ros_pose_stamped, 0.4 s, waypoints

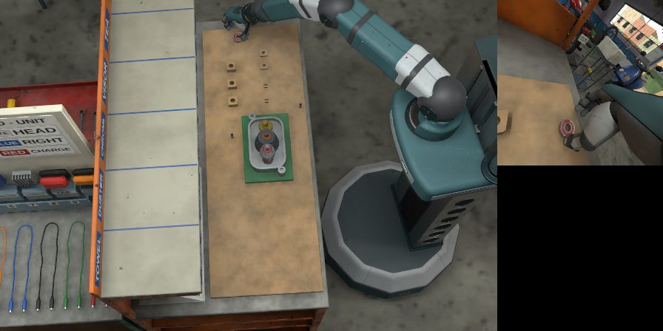R 488 -569 56, 0 0 -100, 59 -81 0, 48, tips 15 15 125, 24 79 126, 6 79 125. Camera 603 628 1827, -3 -37 -93, -98 19 -4
pose: {position: {x: 0.4882, y: -0.5689, z: 0.0561}, orientation: {x: -0.951, y: -0.308, z: 0.001, w: 0.001}}
gripper: {position: 0.0485}
thumb: {thumb_x: 0.0146, thumb_y: 0.0150, thumb_z: 0.1247}
index: {index_x: 0.0241, index_y: 0.0785, index_z: 0.1259}
middle: {middle_x: 0.0062, middle_y: 0.0785, middle_z: 0.1255}

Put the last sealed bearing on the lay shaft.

pose: {position: {x: 0.4877, y: -0.5684, z: 0.0253}, orientation: {x: -0.951, y: -0.308, z: 0.001, w: 0.001}}
gripper: {position: 0.0487}
thumb: {thumb_x: 0.0146, thumb_y: 0.0148, thumb_z: 0.1247}
index: {index_x: 0.0241, index_y: 0.0787, index_z: 0.1259}
middle: {middle_x: 0.0062, middle_y: 0.0786, middle_z: 0.1254}
